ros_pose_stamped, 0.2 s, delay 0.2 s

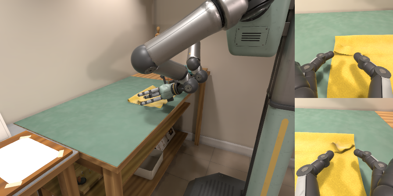R 479 -128 865, 93 -4 -36, 0 -99 12, 43, tips 0 -31 145, 23 102 129, 0 29 146, -23 102 129. L 480 88 866, 93 4 -36, 0 -99 -11, 42, tips 0 31 145, 23 -103 129, 0 -29 146, -23 -101 131. Base. Camera 42 884 1207, 46 -81 -36, -87 -49 -1
right_pose: {position: {x: 0.4787, y: -0.1284, z: 0.8652}, orientation: {x: 0.824, y: 0.034, z: 0.563, w: 0.047}}
right_gripper: {position: 0.0426}
right_thumb: {thumb_x: 0.0000, thumb_y: -0.0311, thumb_z: 0.1448}
right_index: {index_x: 0.0230, index_y: 0.1025, index_z: 0.1291}
right_middle: {middle_x: 0.0000, middle_y: 0.0293, middle_z: 0.1463}
right_ring: {ring_x: -0.0230, ring_y: 0.1021, ring_z: 0.1294}
left_pose: {position: {x: 0.4801, y: 0.0880, z: 0.8659}, orientation: {x: -0.825, y: 0.034, z: -0.562, w: 0.046}}
left_gripper: {position: 0.0420}
left_thumb: {thumb_x: 0.0000, thumb_y: 0.0307, thumb_z: 0.1449}
left_index: {index_x: 0.0230, index_y: -0.1025, index_z: 0.1290}
left_middle: {middle_x: 0.0000, middle_y: -0.0290, middle_z: 0.1462}
left_ring: {ring_x: -0.0230, ring_y: -0.1005, ring_z: 0.1311}
base: {forward: 0.0000, left: 0.0000, turn_left: 0.000}

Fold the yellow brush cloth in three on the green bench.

right_pose: {position: {x: 0.4562, y: -0.1309, z: 0.8767}, orientation: {x: 0.850, y: 0.027, z: 0.525, w: 0.042}}
right_gripper: {position: 0.0420}
right_thumb: {thumb_x: 0.0000, thumb_y: -0.0307, thumb_z: 0.1448}
right_index: {index_x: 0.0230, index_y: 0.1024, index_z: 0.1294}
right_middle: {middle_x: 0.0000, middle_y: 0.0298, middle_z: 0.1464}
right_ring: {ring_x: -0.0230, ring_y: 0.1024, ring_z: 0.1292}
left_pose: {position: {x: 0.4585, y: 0.0893, z: 0.8761}, orientation: {x: -0.848, y: 0.028, z: -0.528, w: 0.041}}
left_gripper: {position: 0.0422}
left_thumb: {thumb_x: 0.0000, thumb_y: 0.0308, thumb_z: 0.1448}
left_index: {index_x: 0.0230, index_y: -0.1020, index_z: 0.1293}
left_middle: {middle_x: 0.0000, middle_y: -0.0291, middle_z: 0.1461}
left_ring: {ring_x: -0.0230, ring_y: -0.1037, ring_z: 0.1279}
base: {forward: 0.0001, left: 0.0000, turn_left: 0.000}
